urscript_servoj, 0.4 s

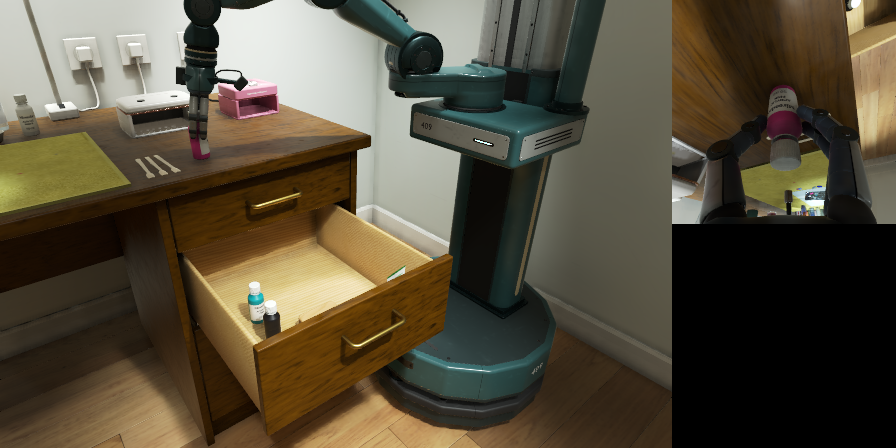R joints 34 -13 46 61 0 63 -87, 604 -247 811, 16 -7 -99, 41 91 0, 29, tips 0 -23 123, 10 19 123, -10 22 123. Torso joints 513. Camera 909 632 1062, -52 -71 -47, -80 60 -1
servoj([0.5966, -0.2246, 0.8001, 1.0718, -0.0070, 1.0967, -1.5159])
rq_move(185)
set_thumb([0.000, -0.023, 0.123])
set_index([0.010, 0.019, 0.123])
set_middle([-0.010, 0.022, 0.123])
set_torso([0.513])

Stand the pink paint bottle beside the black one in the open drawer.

servoj([0.5637, -0.2655, 0.6827, 1.1418, -0.0140, 1.1417, -1.4908])
rq_move(225)
set_thumb([0.000, -0.014, 0.120])
set_index([0.010, 0.014, 0.121])
set_middle([-0.010, 0.016, 0.122])
